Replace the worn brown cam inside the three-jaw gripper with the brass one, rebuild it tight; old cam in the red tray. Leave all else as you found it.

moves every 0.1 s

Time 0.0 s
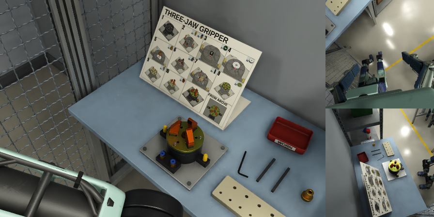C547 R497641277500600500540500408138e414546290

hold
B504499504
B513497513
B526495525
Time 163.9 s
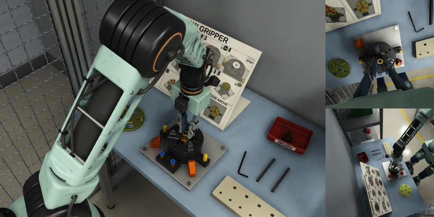C547 R521688401500600500574500433020e494559341

R499504500
R499502500
R500502500
R500502500
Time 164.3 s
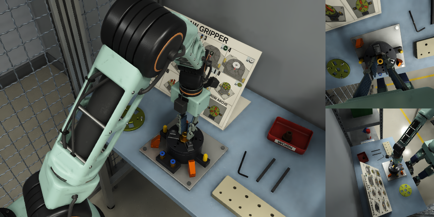C547 R520689401500600500574500433020e495560341

R500503500
hold
R500500500
hold
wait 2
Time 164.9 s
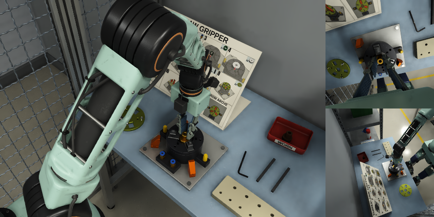C547 R520689401500600500574500433020e495560341

hold
hold
R500500500500500500514
R500500500500500500507
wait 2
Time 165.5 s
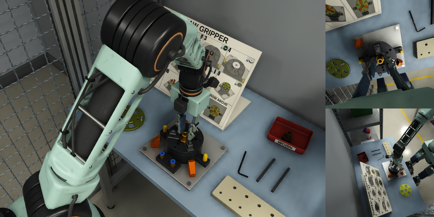C547 R520689401500600500574500433027e495560341

hold
R500494500
R501484499
R499476501
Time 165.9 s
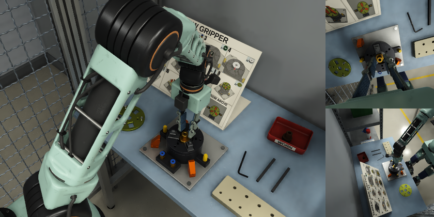C547 R521684401500600500574500433027e493559340

R495472504500500500540
R485477511500500500540
R473487519500500500540
R461496526500500500540
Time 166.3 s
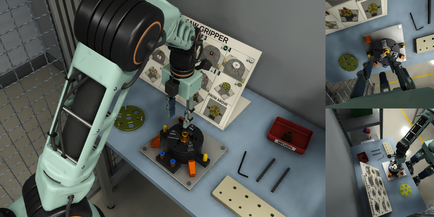C547 R512676407500600500574500433057e487555339

R454500532500500500540
R449500534500500500540
R448500536500500500540
R448500536500500501540e494508524
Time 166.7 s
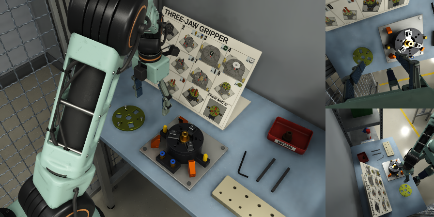C547 R490676422501600499574499433113e482557348

R448500534500500501528e494509525
R455505529
R463515524
R476527516
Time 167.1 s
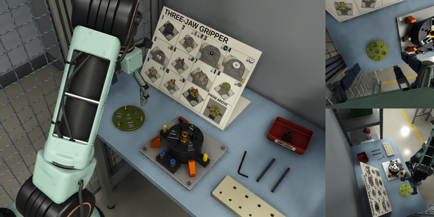C547 R472680434500600499574499433134e479561360

R488538508
R496541503
R500540501
R502531501
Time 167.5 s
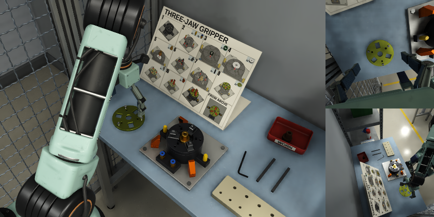C547 R470698436500600499574499433134e480569370

R501521500
R500511499
hold
hold
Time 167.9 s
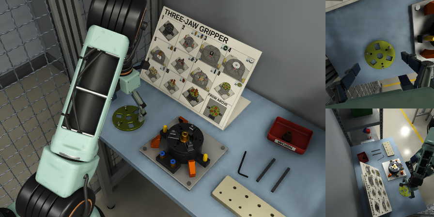C547 R470702436500600500574500433134e481571373

R501500500
hold
hold
R500508501
R501516501
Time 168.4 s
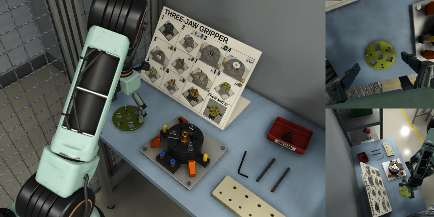C547 R470704436500600500574500433134e481572373

R501519501
R500517501e504510508
R499513500
R500508500
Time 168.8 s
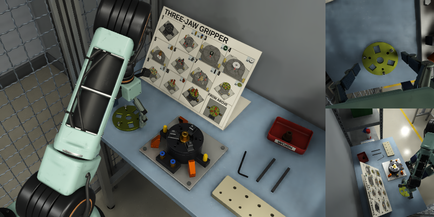C547 R470711436500600499574500433134e482576377

R500505499
R500504499
R500503500
R500502500
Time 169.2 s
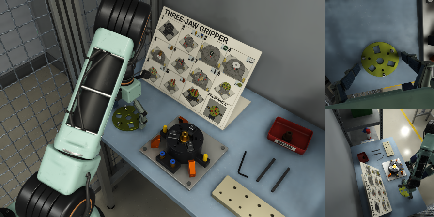C547 R470712436500600500574500433134e482577378

hold
R500500500500500500466
hold
hold
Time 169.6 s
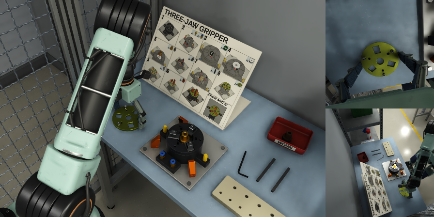C547 R470712436500600500574500433118e482577378

hold
hold
hold
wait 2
R500490500
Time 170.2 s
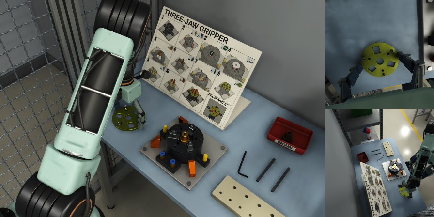C547 R470712436500600500574500433118e482577378

R500477500
R500460499
R499449498
R501446498
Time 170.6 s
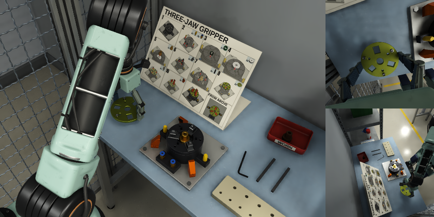C547 R470697435500600500574500433118e481569370

R505451496500500500500
R516466490
R527479482e508488476
R539490474
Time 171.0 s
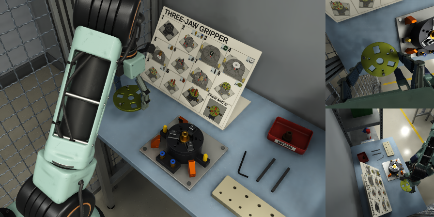C547 R477681431500600500574500433118e481561358

R548496468
R550499466
R551499465
R549498465
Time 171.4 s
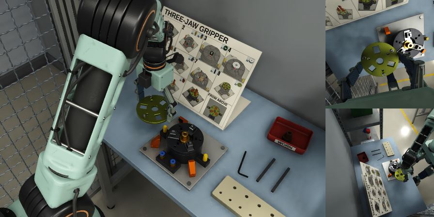C547 R498680416500600501574501433118e486557347

R547498464
R541499469
R534500475e511501486
R523505484
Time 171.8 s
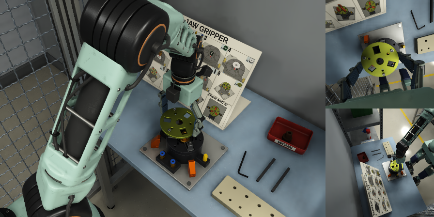C547 R516680403500600500574500433118e489556338

R513509492
R506512497
R502510499
R500506500
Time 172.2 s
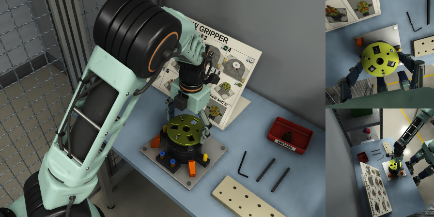C547 R520684401500600500574500433118e493558339

hold
hold
hold
R499500500
R499502500
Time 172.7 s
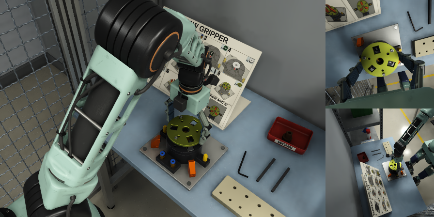C547 R520686401500600500574500433118e493558339

R499503500
R499503500
R500503500
R500503500
